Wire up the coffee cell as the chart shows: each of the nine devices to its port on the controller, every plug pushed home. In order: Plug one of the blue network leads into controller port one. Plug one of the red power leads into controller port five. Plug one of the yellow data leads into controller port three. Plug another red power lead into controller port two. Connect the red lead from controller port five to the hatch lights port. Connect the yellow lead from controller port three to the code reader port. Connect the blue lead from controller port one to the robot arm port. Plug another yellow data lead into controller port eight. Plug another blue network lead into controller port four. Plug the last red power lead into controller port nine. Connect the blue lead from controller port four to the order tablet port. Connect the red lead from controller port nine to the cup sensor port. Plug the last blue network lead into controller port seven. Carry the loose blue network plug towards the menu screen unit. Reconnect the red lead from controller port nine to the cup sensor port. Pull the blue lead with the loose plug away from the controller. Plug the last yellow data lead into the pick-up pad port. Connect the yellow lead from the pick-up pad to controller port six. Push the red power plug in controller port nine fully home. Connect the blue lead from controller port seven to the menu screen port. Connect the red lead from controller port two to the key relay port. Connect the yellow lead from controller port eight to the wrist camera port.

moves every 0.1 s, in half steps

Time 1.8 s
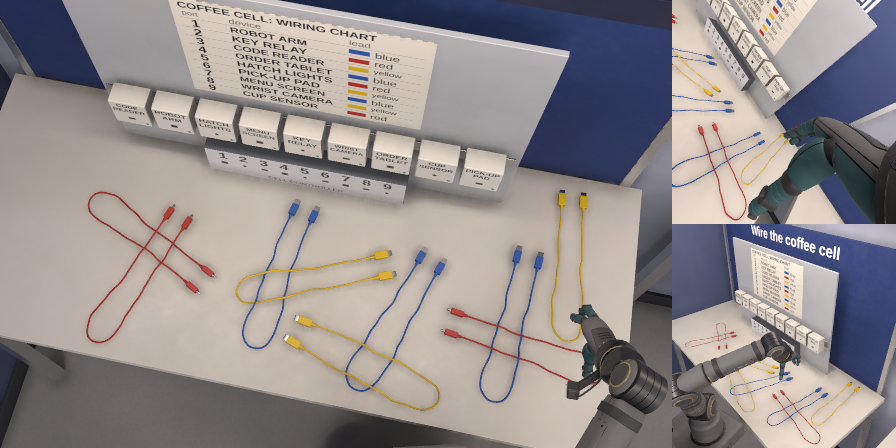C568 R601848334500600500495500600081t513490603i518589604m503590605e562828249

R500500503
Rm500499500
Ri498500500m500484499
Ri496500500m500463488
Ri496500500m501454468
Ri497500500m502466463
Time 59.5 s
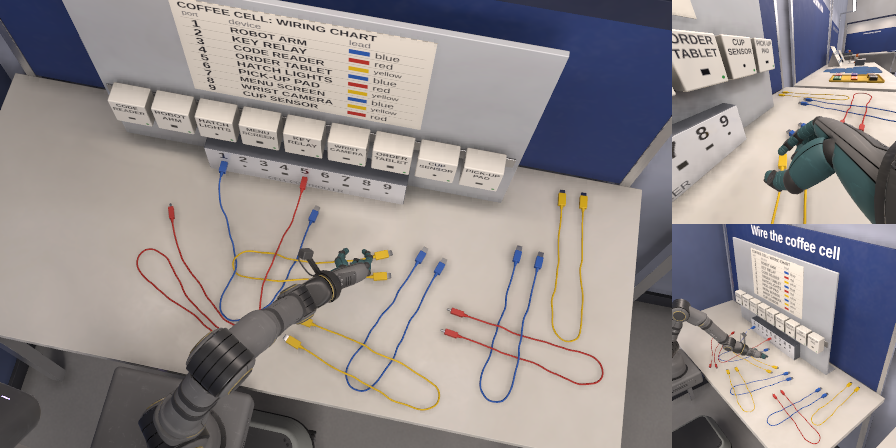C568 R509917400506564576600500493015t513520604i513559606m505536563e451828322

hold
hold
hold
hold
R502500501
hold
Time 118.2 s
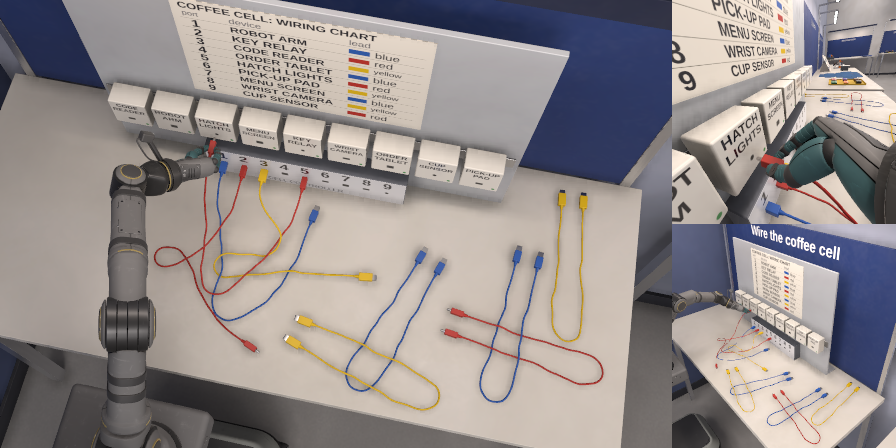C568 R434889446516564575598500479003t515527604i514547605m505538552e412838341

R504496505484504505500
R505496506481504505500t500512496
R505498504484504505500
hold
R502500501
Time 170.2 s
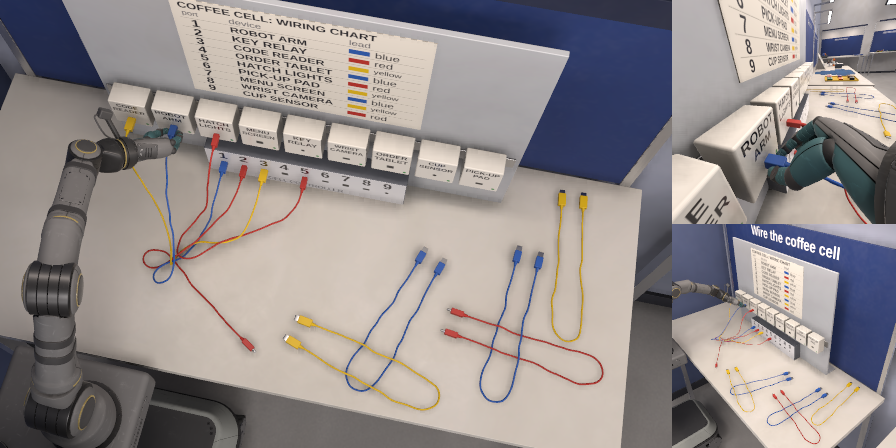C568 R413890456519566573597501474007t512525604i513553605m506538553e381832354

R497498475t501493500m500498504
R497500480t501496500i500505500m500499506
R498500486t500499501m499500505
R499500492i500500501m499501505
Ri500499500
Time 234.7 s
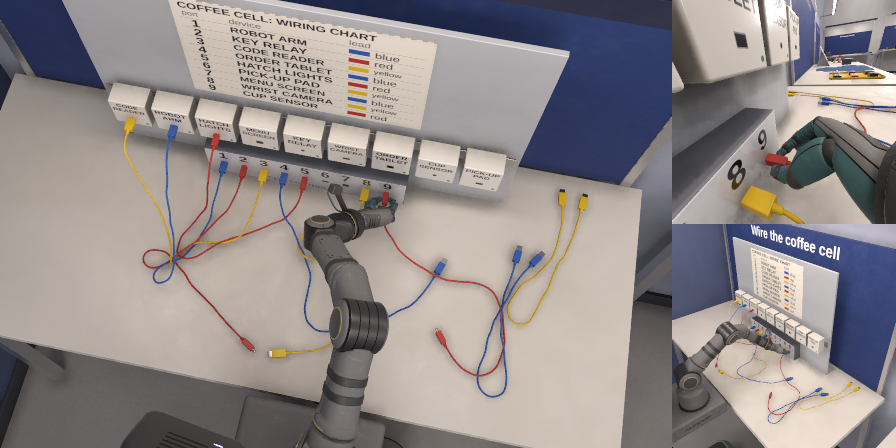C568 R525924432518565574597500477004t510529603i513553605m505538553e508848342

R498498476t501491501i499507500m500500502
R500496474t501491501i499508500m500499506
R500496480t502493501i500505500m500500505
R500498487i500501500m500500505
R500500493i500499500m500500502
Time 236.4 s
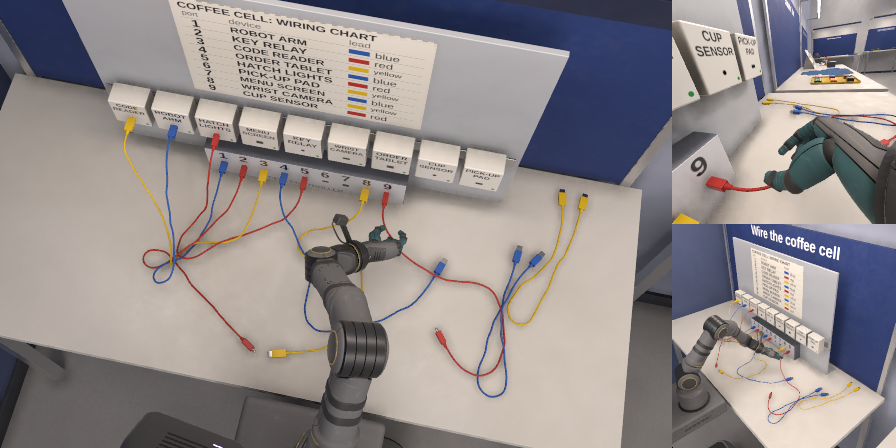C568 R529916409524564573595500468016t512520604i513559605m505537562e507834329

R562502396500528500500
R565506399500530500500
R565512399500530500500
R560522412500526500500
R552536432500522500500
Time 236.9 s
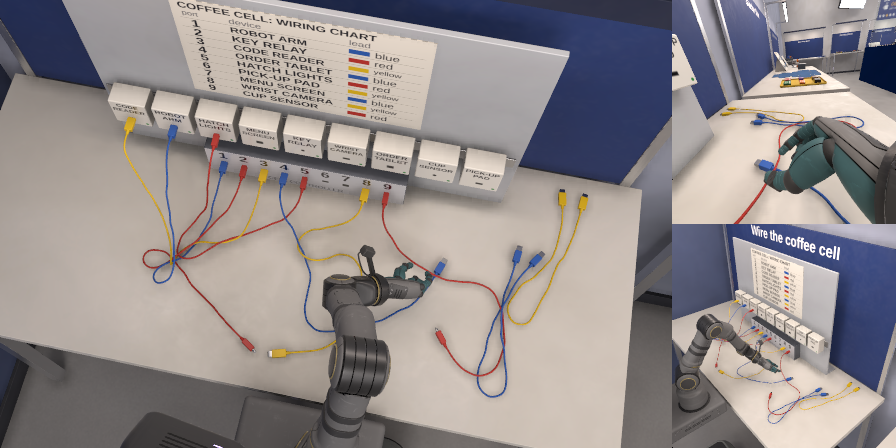C568 R542919388538564567587500450016t512520604i513559605m505537562e507829321

R540542458499514502500
R526540482e527522521
R515530497
R506518502500502500500
hold
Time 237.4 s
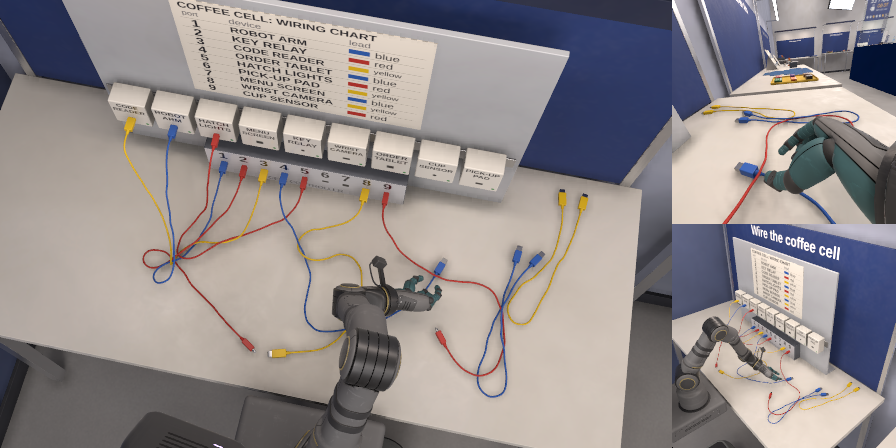C568 R547925385541564565584501446016t512520604i513559605m505537562e511832324

hold
hold
R511502519
R522506534498500499500
R531516549
R531526552498502499500
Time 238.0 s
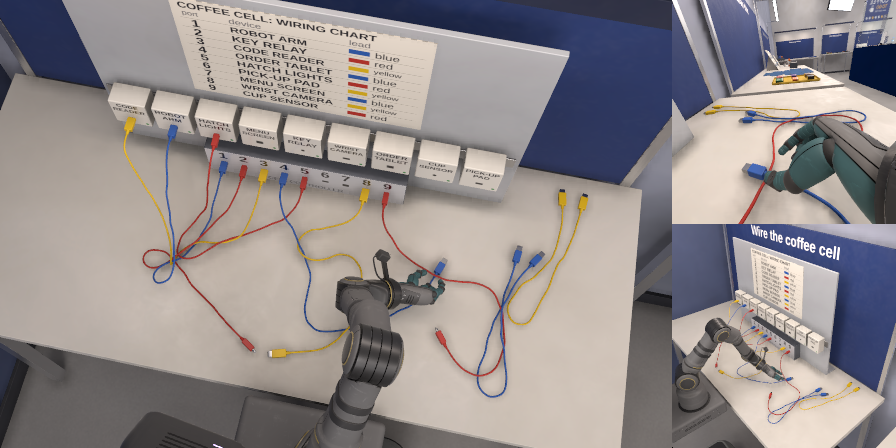C568 R549926388542564564584500446016t512520604i513559605m505537562e513835327

R525534542
R518536529
R509532515
R505524506
hold
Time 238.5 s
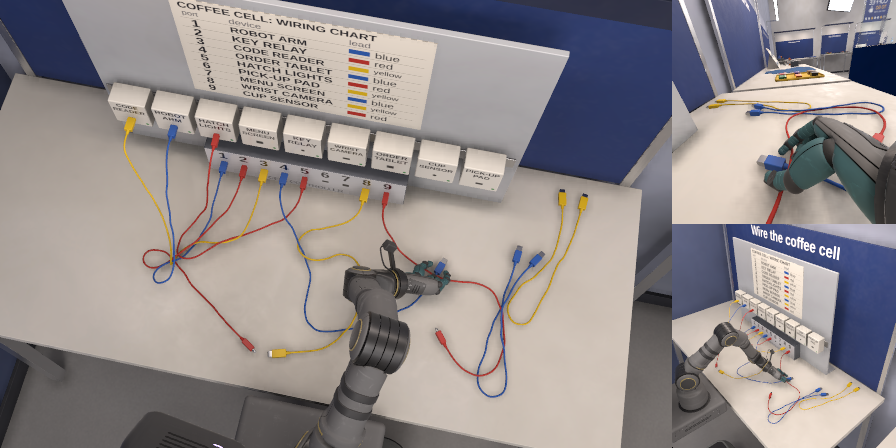C568 R553933396543564564583499445016t512520604i513559605m505537562e516842334

hold
hold
R500500500
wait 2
Rt500505500i500495500
hold
Rt500505500i500495500
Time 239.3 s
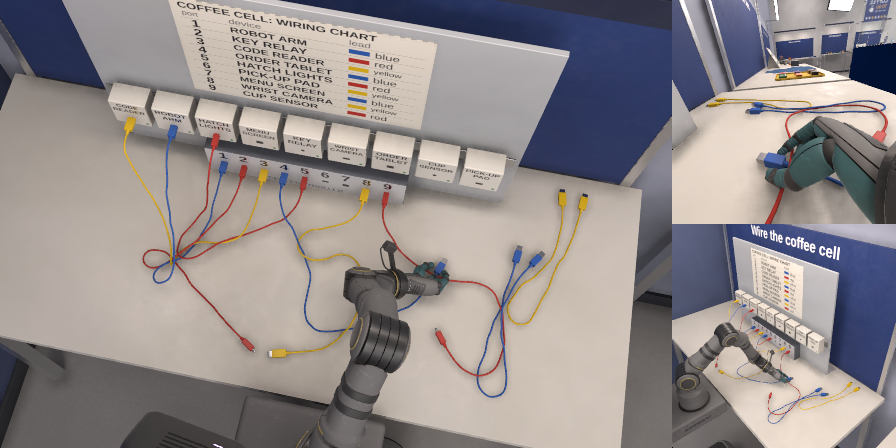C568 R553934396542564564584499445010t513523605i513555605m505537562e516843334

Rt500504500i500495500
Rt500504500i500495500
Rt500504500i501494500
Ri500499500
Rt500506498i501493498
Rt501512496i502488496m500500497
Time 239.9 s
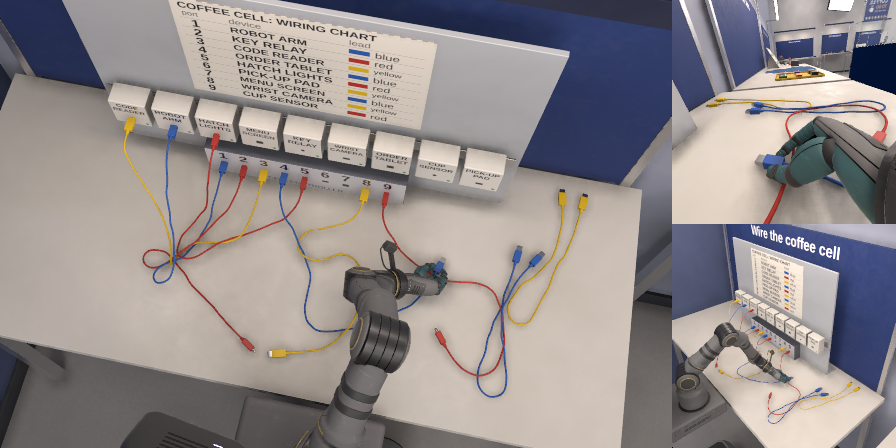C568 R553934396542564564584499445005t513527605i513551606m505537562e516843334

Rt502515495i503484494
Rt501515495
Rm500500497
hold
Rm500500497
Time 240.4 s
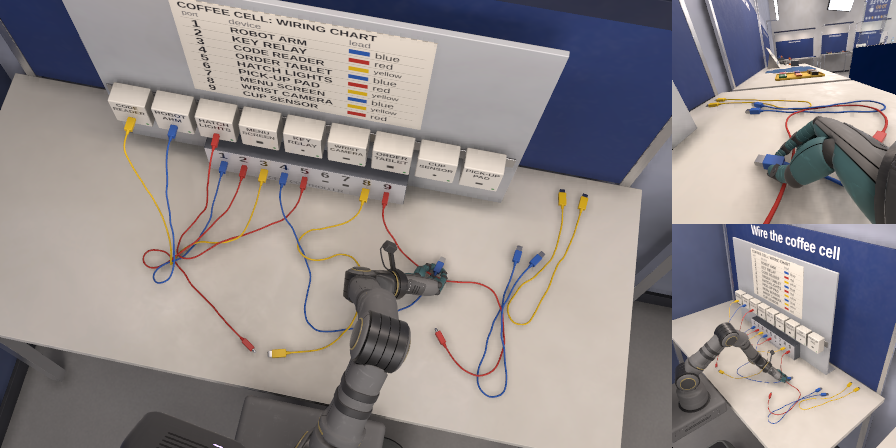C568 R553934396542564564584499445003t512528604i514550605m505537557e516843334

hold
Rm500500498
R503498502
R516490522m500500498
R530478543500500503500
R544464564
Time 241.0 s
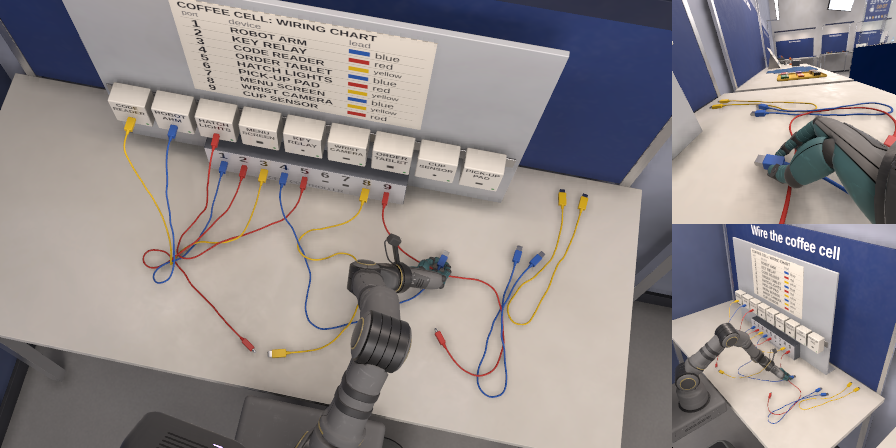C568 R556932400542564564583500445003t512528604i514550605m506537554e517843334

R545450573m500501499
R516430558500494500500
R475412536500486500500
R438406518500480500500
R415410513500476500500
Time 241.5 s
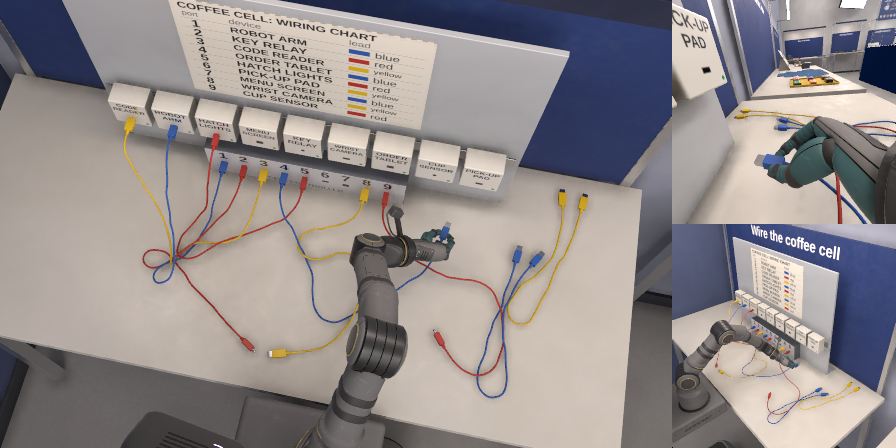C568 R554916410537565567587500452004t512528604i514550606m506538553e515839331

R405416512500474500500
R401420514500472500500
R401420514500472500500
R402420516500474500500
R411424527500476500500
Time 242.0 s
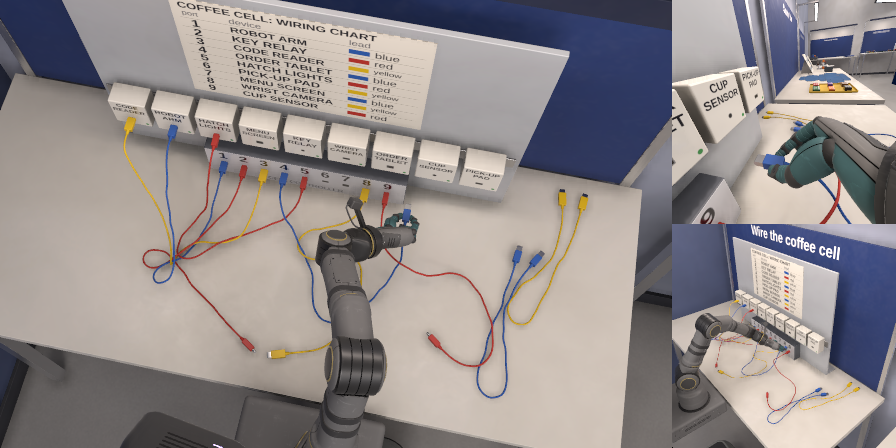C568 R532899413523565573595500470004t512528604i514550606m506538553e506828321

R424430543500478500500
R451446558500482500500
R477464563e510518526
R496480555
R506490542
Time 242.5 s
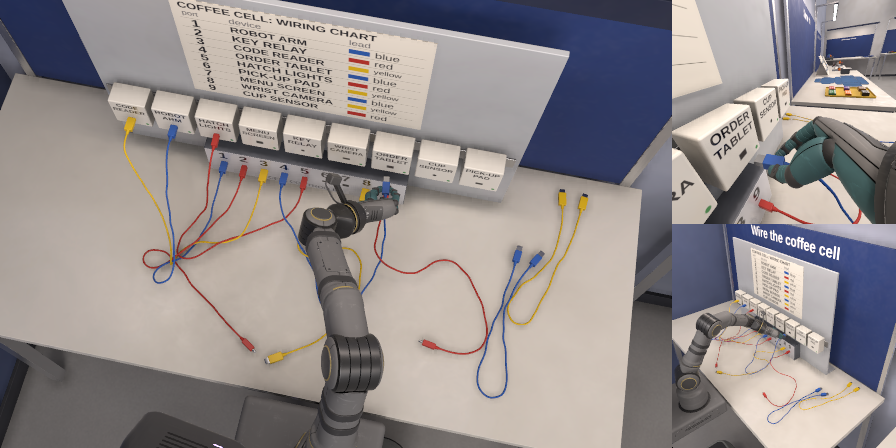C568 R524890424516565574598500479004t512528604i514550606m505538553e504829323

R506494525
hold
hold
hold
R502498504499508504500
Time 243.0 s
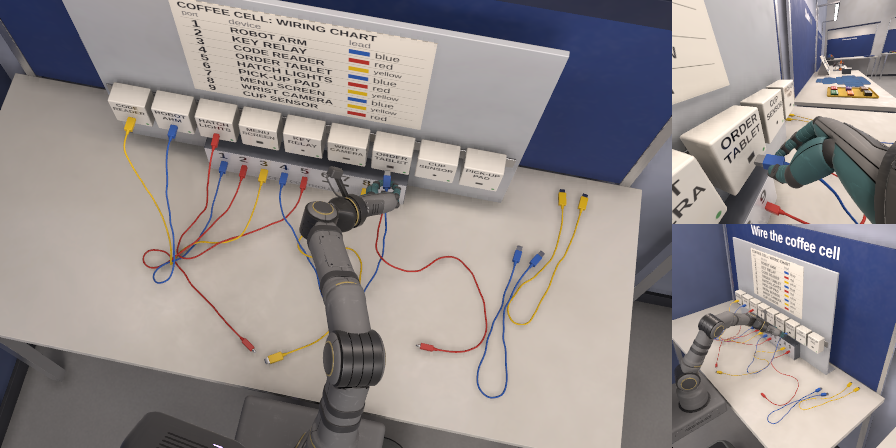C568 R524889426516565575598500479004t512528604i514550606m505538553e505831325

R501498506497516508500
R500500507495520509500
R501500506495516506500
R500500503498510503500
R502500501
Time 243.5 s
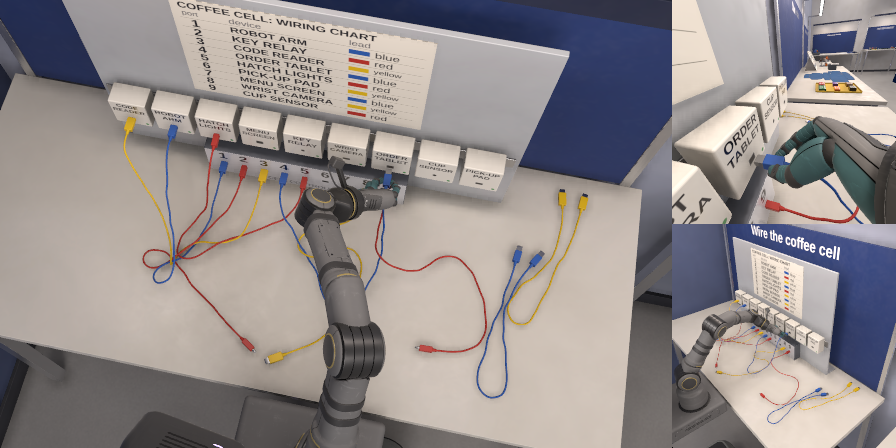C568 R524889427521567571595504468004t512528604i514550606m505538553e505833328

hold
hold
hold
hold
R503498500498502503500
R503498500498502506500
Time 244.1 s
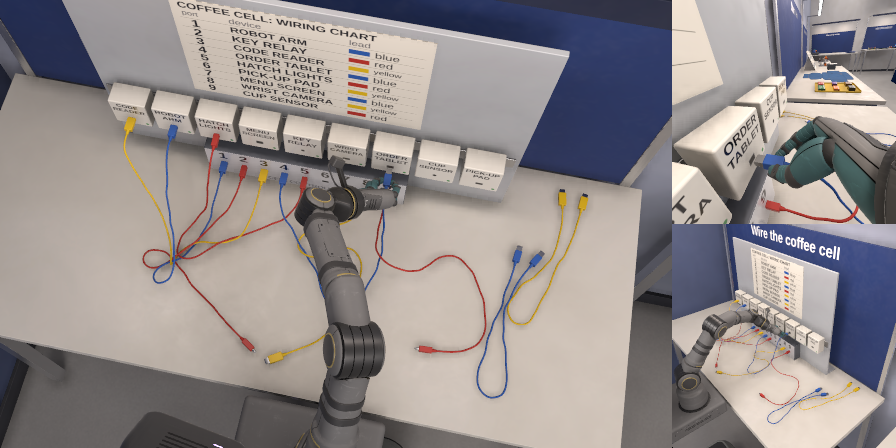C568 R524889427521568571594504468004t512528604i514550606m506538553e505834329

R503498502498502506500
R502500507498502503500
R504500511
R505500514
R505498514500502503500
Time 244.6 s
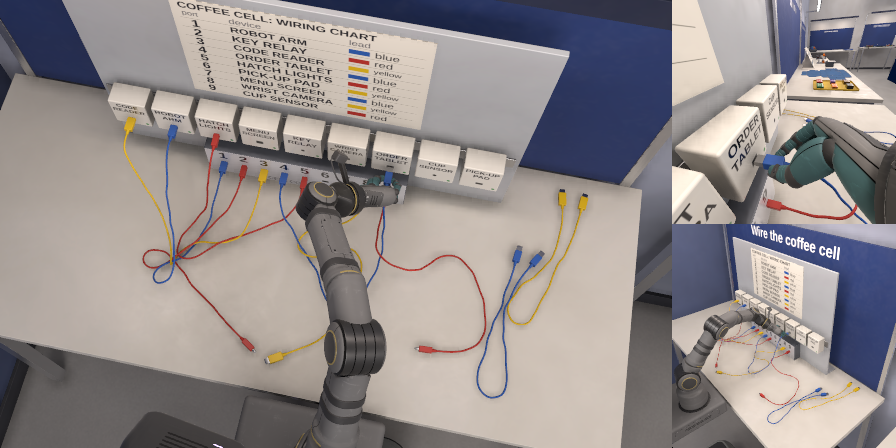C568 R525889429521569569594506466004t512528604i514550606m506538553e506835330

R503500512502504504500
R501500508
R501500508t504514496
hold
hold
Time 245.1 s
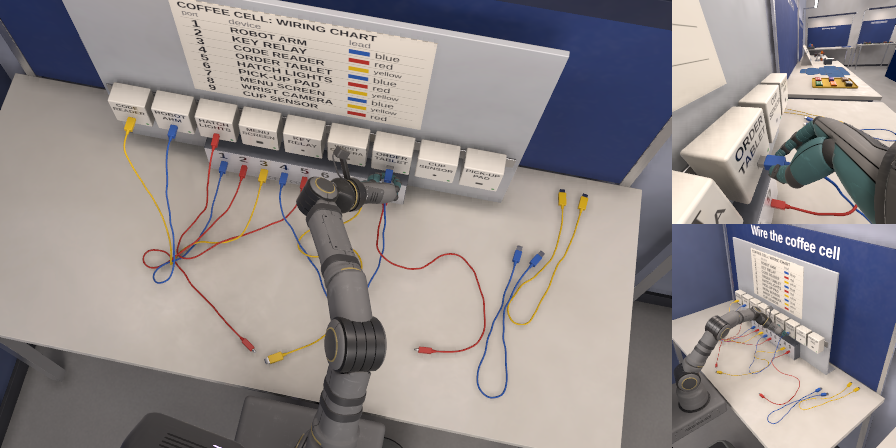C568 R525889430521569569593508464003t511528604i514550606m506538553e506836332

hold
R499502504502504504500t505517494i502482493
R496504505501508508500t506525489i504475488
R497504508501508508500t507528487i506473486
R500504510
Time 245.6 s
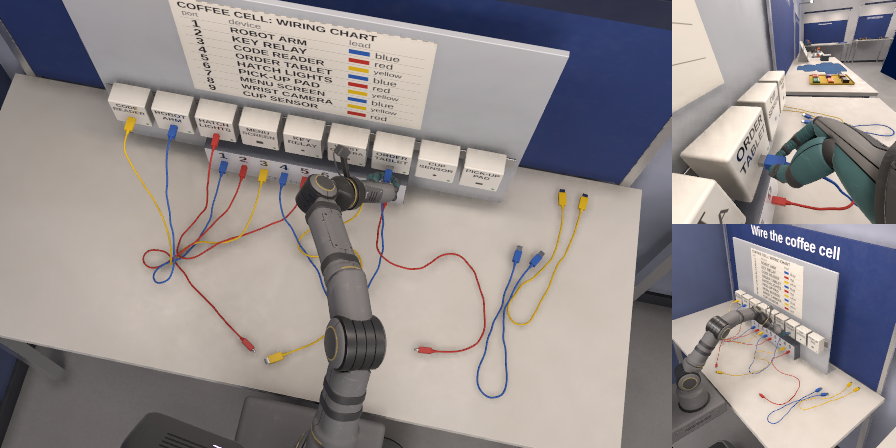C568 R524889431521569569592511461003t511529604i513550605m506538553e506837333

R503502512
R503502515
R503500515
R504502518
hold
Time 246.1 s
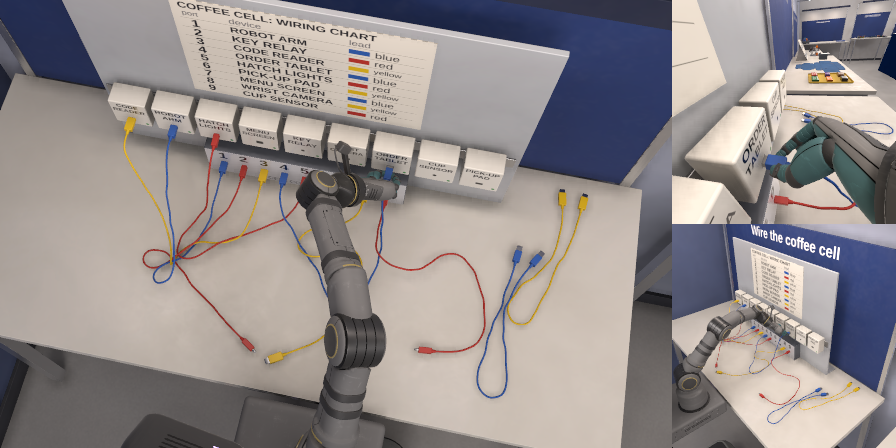C568 R525889432521570569591512460002t510530604i513550605m506538553e506838334

hold
hold
R503502512500496497500t509528486i507469483
R503502512499492494500t509529485i507468482
R505502514t509530485
R505504516
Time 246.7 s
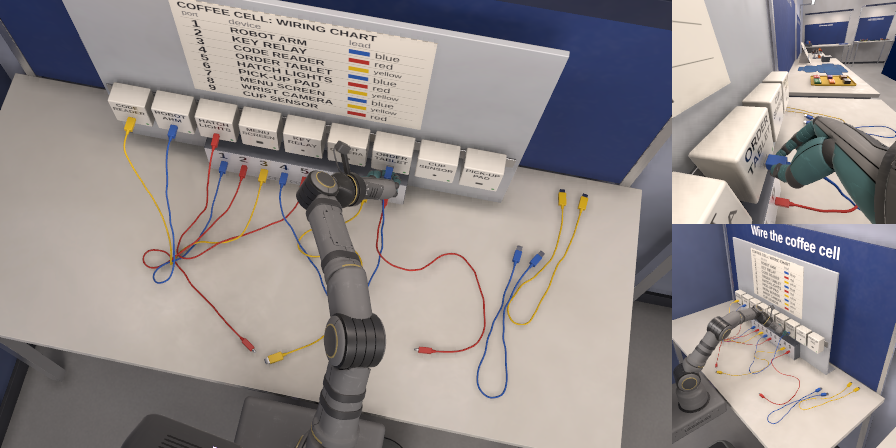C568 R525889432521569569592510462002t510530604i513550605m506538553e506839334

hold
hold
hold
R501502508t506519492i504479491
R501502506500498500500t501503499i501496499
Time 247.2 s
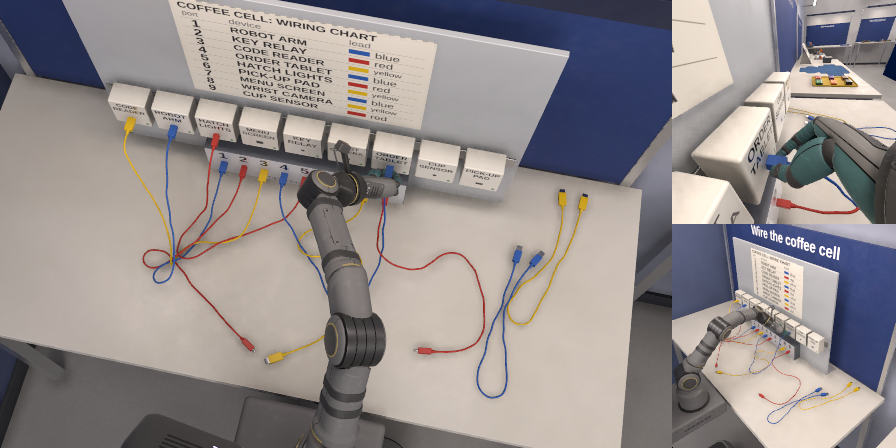C568 R525889433521569569593509463002t510530604i513551606m506538553e506839335

R500502503t500499500i500501500
R500504500t500499500i500501500
R499502492t501498500i500501500
R498500483t501498500i500501500
R497498478t501492500i499506499m500499502
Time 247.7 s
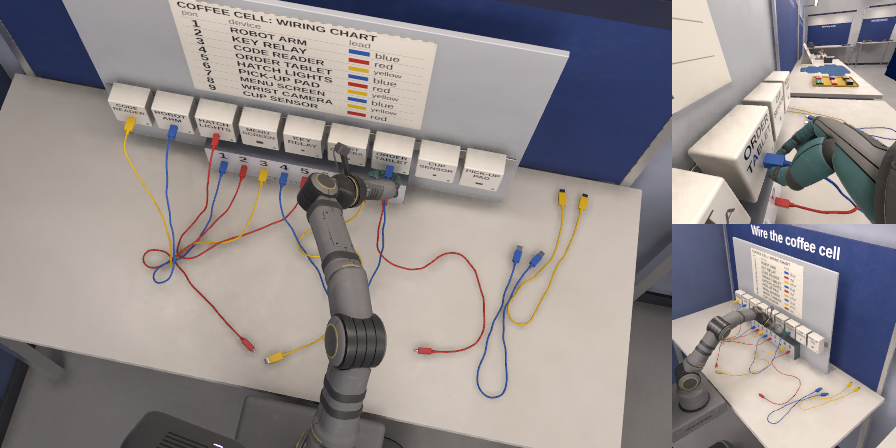C568 R525890432520569569593509464007t510526604i513554606m506538553e506838333

R498498476t502493500i500507499m500500503
R497498480i500505499m500499506
R498498486i500501500m500500505
Rm500500505
R502500497t501499501m500500503
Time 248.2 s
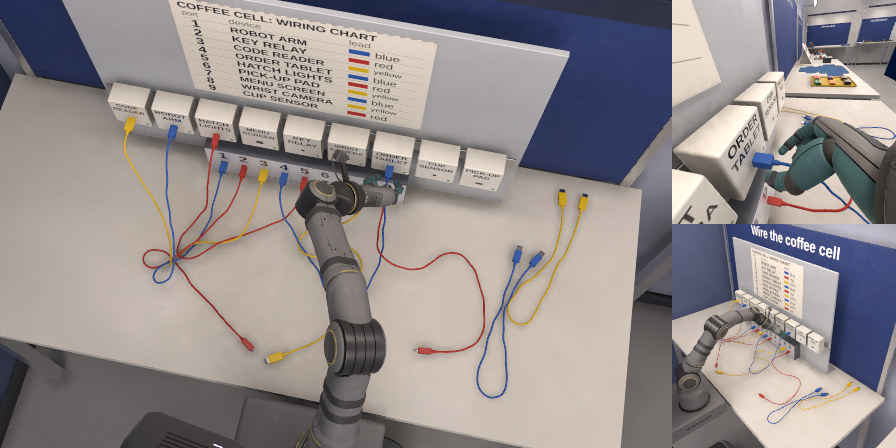C568 R524889428520569569593509464016t512520604i513559605m506537560e506835330

Rm500499502
Rm500500501
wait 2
R498484476
R498470450
R513476417501500498500
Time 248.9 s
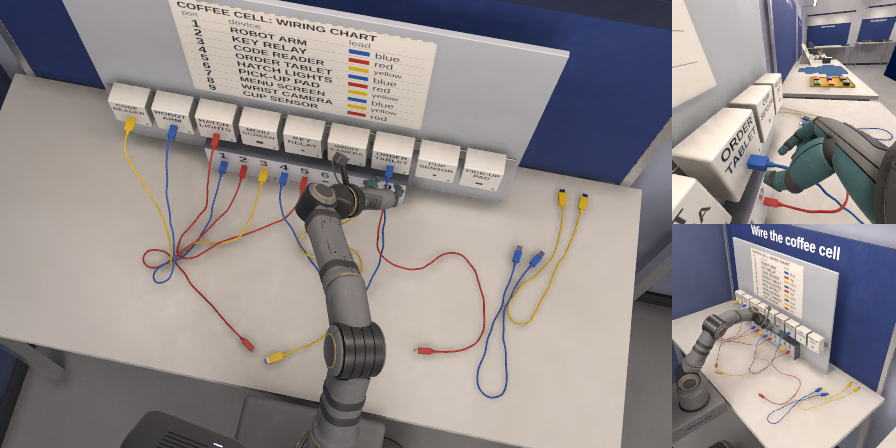C568 R524888425520569569593509464016t512519605i513559605m506537562e505832327

R532500399502500497500
R551528391501500496500
R563546392501502496500
R568556396499502494500
R567558403
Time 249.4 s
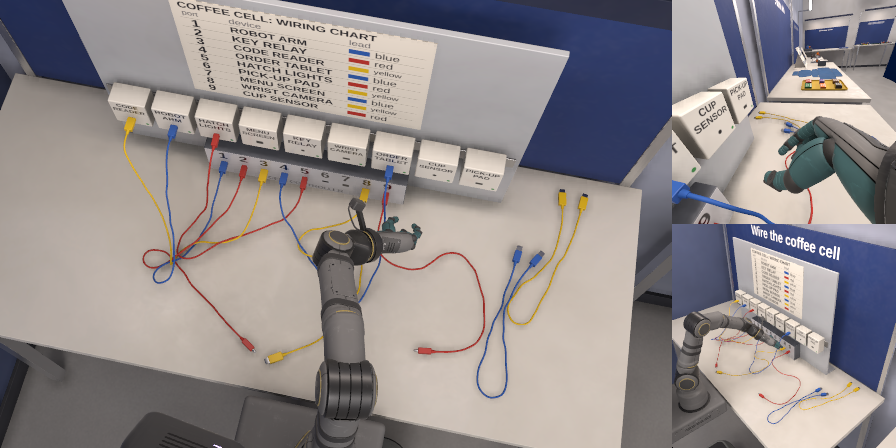C568 R534892403522567571593507464016t512519605i513559605m506537562e501823310

R555550419500500497500
R542538439500500497500
R524522465
hold
hold
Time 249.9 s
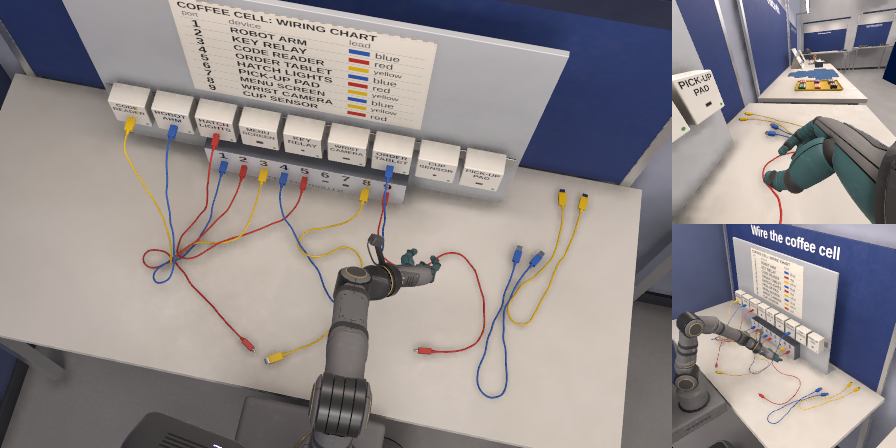C568 R542900391524567571593505464016t512519605i513559605m506537562e499821305

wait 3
R502500501
hold
hold
B496500500
R502500501 B484500500
B472500500
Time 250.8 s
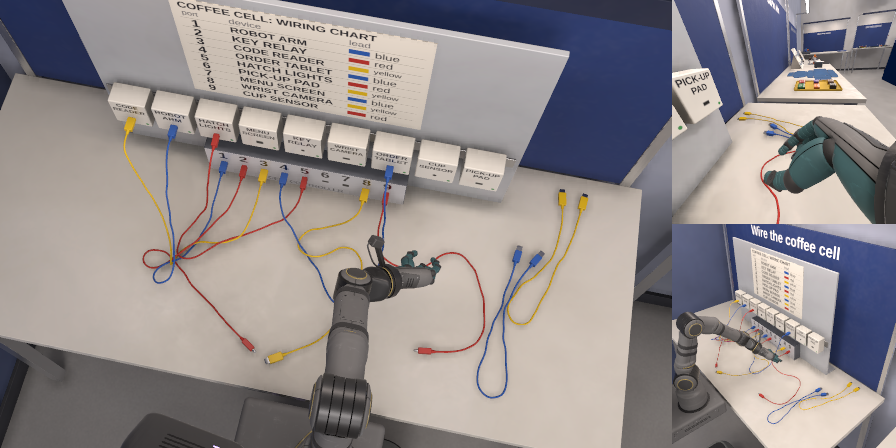C568 R542900390524567570593504464016t512519605i513559605m506537562e499821302

R500496493 B468500500
B476500500
hold
hold
hold
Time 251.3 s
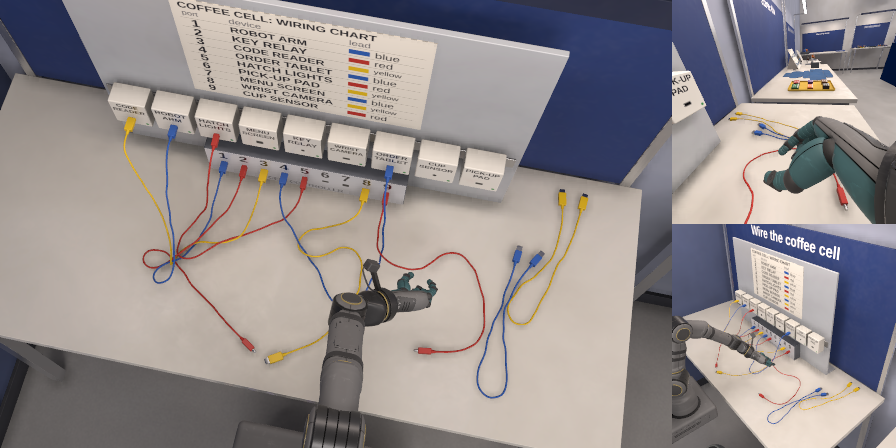C568 R540900380524567570593504464016t512519605i513559605m506537562e497821293

hold
hold
hold
hold
R509504492500486500500
